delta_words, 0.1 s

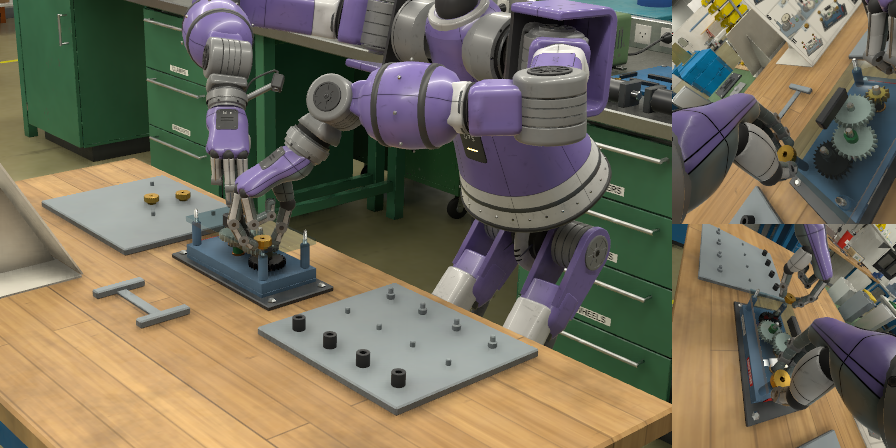R -151 568 1672, -1 100 1, 5 1 -100, 18, tips 14 29 124, 24 62 125, 7 61 125, -10 40 61. L -98 567 1489, 1 100 -1, 98 0 21, 18, tips 15 -30 124, 24 -63 125, 5 -63 125, -10 -40 59. Base. Camera 662, 0 34 94, 100 -1 0

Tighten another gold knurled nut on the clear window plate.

R right 1 cw 20 close 15t504517495i498492498m500492496r500501497 L near 1 tipaway 1 cw 20 close 15t501483494i499508497m500509496r500499497 B500500500
